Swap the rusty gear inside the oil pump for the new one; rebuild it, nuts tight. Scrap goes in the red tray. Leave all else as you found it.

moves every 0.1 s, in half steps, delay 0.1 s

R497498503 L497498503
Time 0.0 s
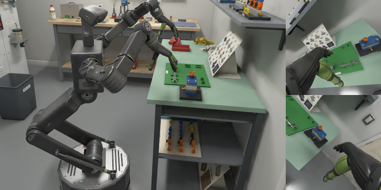C526 R525604535499600500599501512096t515488623i521606624m504606625r487607622l472604602e471594473 L539586620500600499401499488096t515512623i521394624m504394625r487393622l472396602e480568681

R497494503 L497494503
R498486501e500490500 L498486501e500488500
R498474501e499476498 L498476501e500476500
R498464501e499466498 L497466503e500466500
R497456503e500460500 L497456503e500462500
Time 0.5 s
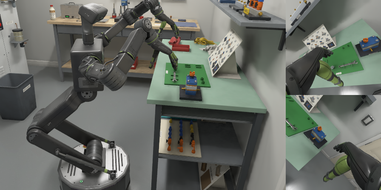C526 R526599535499600500599501512096t515488623i521606624m504606625r487607622l472604602e471589473 L539582620499600499401499488096t515512623i521394624m504394625r487393622l472396602e480563680

R497448503e503456503 L497446503e499456496
R497448503e503456503 L498448501e499456496
R497454503e501460502 L496456501e500458497
R498456501e500460500 L496458501e500460500
R498460501e499462498 L497460503e501462502
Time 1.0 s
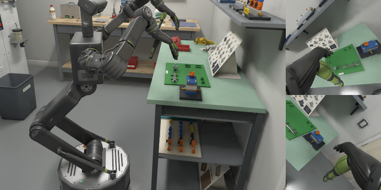C526 R525588535499600501599501512096t515488623i521606624m504606625r487607622l472604602e472580474 L539570620499600499401499488096t515512623i521394624m504394625r487393622l472396602e480554680

R497458503e499460498 L498458504e501460502
R497456503e499458498 L497458503e500458500
R497454503e500458500 L497456503e499458498
R497458503e500462500 L497458503e502460499
R497458503e500460500 L498458501e502460499
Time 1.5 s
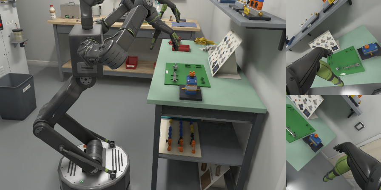C526 R526575535499600501599501512096t515488623i521606624m504606625r487607622l472604602e472566474 L539558621499600499401499488096t515512623i521394624m504394625r487393622l472396602e480541680

R498460501e499460498 L498460501e502460499
R497460500e499462498 L497460503e500460500
R496456501e500460500 L497456503e500460500
R497456503e500460500 L496456501e500460500
R497458503e500460500 L496460501e502460499
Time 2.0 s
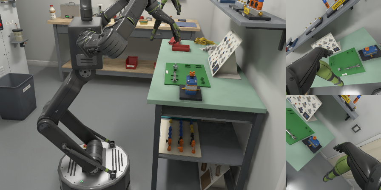C526 R526564535499600501599501512096t515488623i521606624m504606625r487607622l472604602e471555474 L539547620499600499401499488096t515512623i521394624m504394625r487393622l472396602e480529680

R497458503e500460500 L497458503e500460500
R497456503e500460500 L497458503e502460499
R497462503e500462500 L497462503e501462502
R497472503e497468497 L497472503e504468505
R497484503e497480497 L497484503e503480503
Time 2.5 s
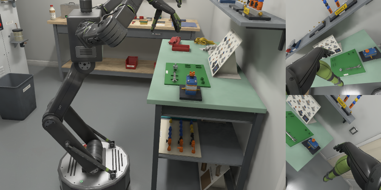C526 R526555535499600500599501512096t515488623i521606624m504606625r487607622l472604602e471547474 L539538620499600499401499488096t515512623i521394624m504394625r487393622l472396602e480521680

hold
hold
hold
hold
hold
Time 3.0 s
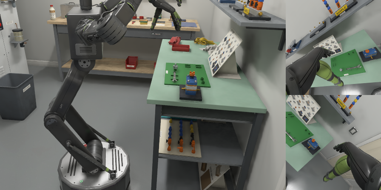C526 R525554535499600500599501512096t515488623i521606624m504606625r487607622l472604602e471544473 L539537620499600499401499488096t515512623i521394624m504394625r487393622l472396602e480518681

R494510484
R490528464
R485544442
R481554427
R479560421499500498500
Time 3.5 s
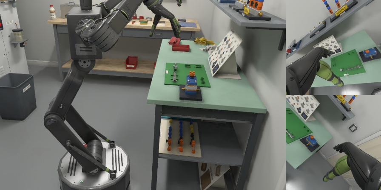C526 R523564523499600501599501512096t515488623i521606624m504606625r487607622l472604602e460553467 L539537620499600499401499488096t515512623i521394624m504394625r487393622l472396602e480518681

R480560423
R481562424
R483562423
R481558424
R482550432e432536500
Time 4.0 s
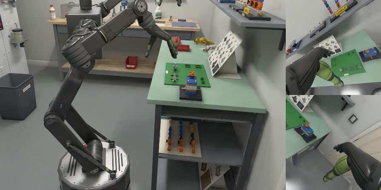C526 R519579504500600500599500512096t515488623i521606624m504606625r487607622l472604602e441564463 L539537620499600499401499488096t515512623i521394624m504394625r487393622l472396602e480518681

R486538452499500498500
R491522471
R494510487
hold
hold
